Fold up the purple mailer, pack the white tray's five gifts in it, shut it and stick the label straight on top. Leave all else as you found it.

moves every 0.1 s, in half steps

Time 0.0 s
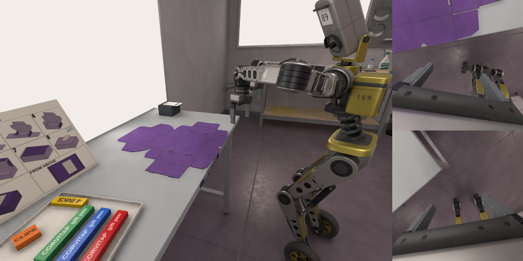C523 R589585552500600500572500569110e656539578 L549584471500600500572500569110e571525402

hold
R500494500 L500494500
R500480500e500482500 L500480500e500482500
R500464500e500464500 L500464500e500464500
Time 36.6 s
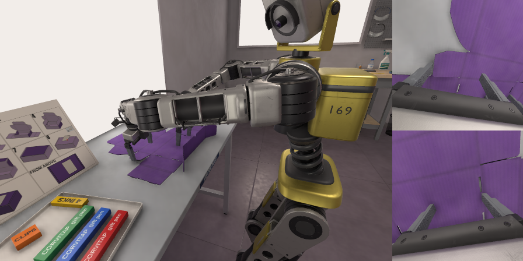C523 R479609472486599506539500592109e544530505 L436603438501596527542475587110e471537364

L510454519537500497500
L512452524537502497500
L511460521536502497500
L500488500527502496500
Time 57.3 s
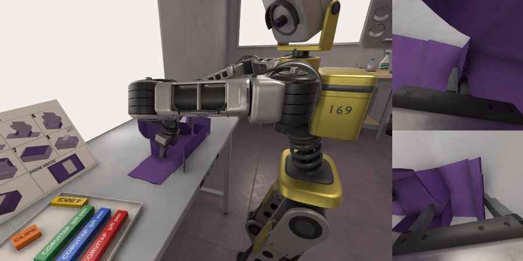C523 R494602494488596476541527587109e567526518 L458609434468594515543500590002e469529360

R492538486
R488514482
R487506478
R485502477495500502500
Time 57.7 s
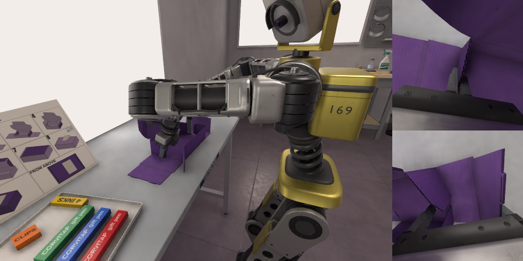C523 R493607491490597479541524588110e563528516 L458609434468594515543500590002e469529360

R491490486487500506500
R492474493479500511500
R492460493469500514500
R491450490466500517500
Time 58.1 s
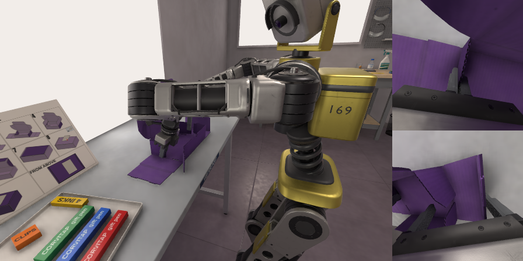C523 R492602490484593467540537584110e568529518 L458609434469594516543498590002e469529359

R489446485466500515500
R485444477469498514500
R482448469473498513500
R481458471478498513500
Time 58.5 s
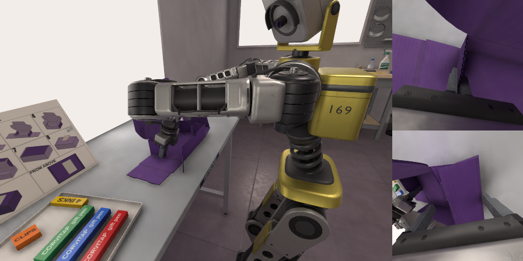C523 R492592488476583450536555575110e574530520 L458609434468593516542498591004e469529359

R493478495484498509500
R511504532e516502504
R519526546 L501534496
R515542540
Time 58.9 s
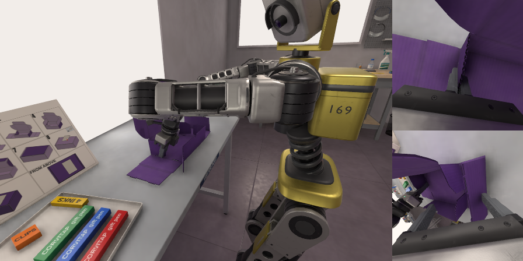C523 R493591492474579444533562572109e577531520 L458609434467593515542500591003e469529360

R507552522
R497548503
R488530482498500499500
R482506469497502501500
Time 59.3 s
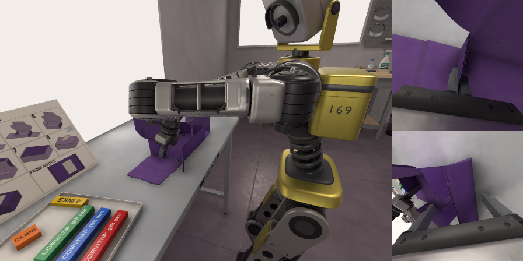C523 R494600493474578444533562571109e576535519 L458609434467593515542500591003e469529360

R482482469492500503500
R485464477490500505500
R485454477484500507500
R485454477482500508500
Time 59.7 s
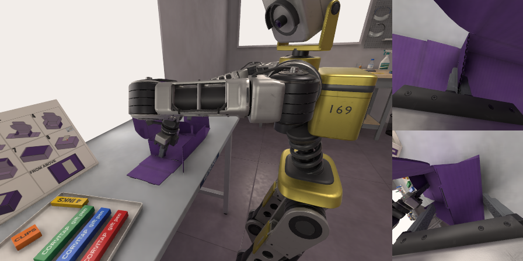C523 R491594488471574439532567567110e577535520 L458609434468593516542499591003e469529360

R483458468482498508500e496494500
R480464462484498507500
R480472464487500506500
R481482467
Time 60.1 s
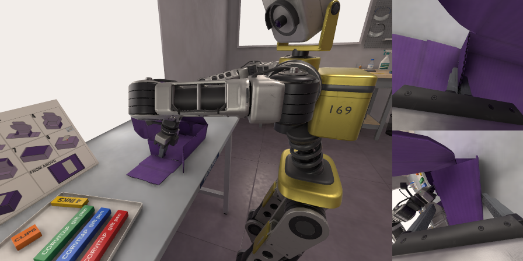C523 R488585482468566432528575560110e576534520 L457609434467593515542500591003e469529360

R485494477
R493500491497498501500
hold
hold
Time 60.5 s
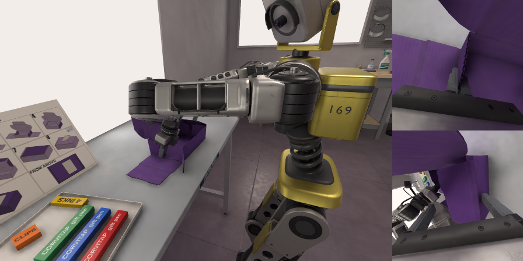C523 R487584479467564431527576559110e575534519 L457609434467593515542500591003e469529360

R494510493503502497480
R492520486508504495460
R493524491520502493500
R492524499530502488481
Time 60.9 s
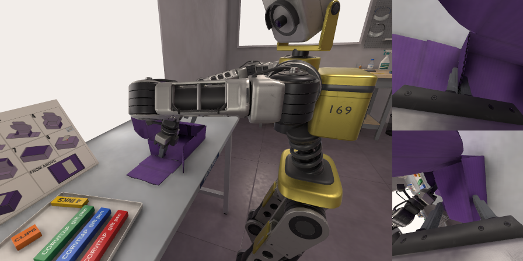C523 R487587478469571437531570564070e573532519 L457609434467593515542500591003e469529360

R490526505537502488500
R485522505540502490492
R484520507540504490500e460460487 Le501514503
R481518505540504492497 Le501520498
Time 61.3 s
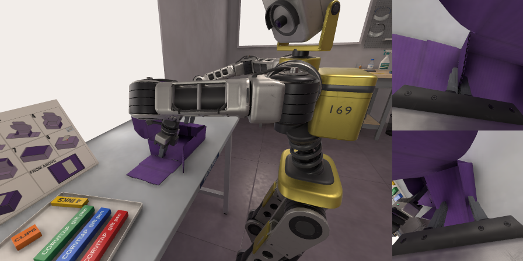C523 R486592479475589462538545581050e566525517 L457609434467593515542501591003e469529360

R481518505540504492500
R481520505540504492500
R483524506540504492500
R484530507537504493495
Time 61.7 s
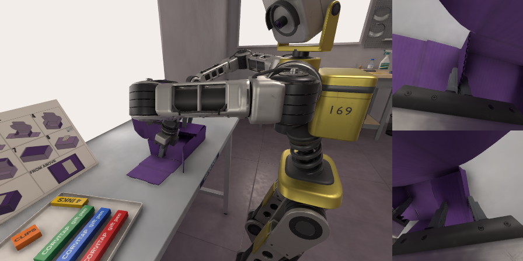C523 R483594480481598491542516589048e556518512 L457609434467593515542500591003e469529360

R486540508530502499500
R489546506524502505493
R493546506518502509500
R494544504510500513492
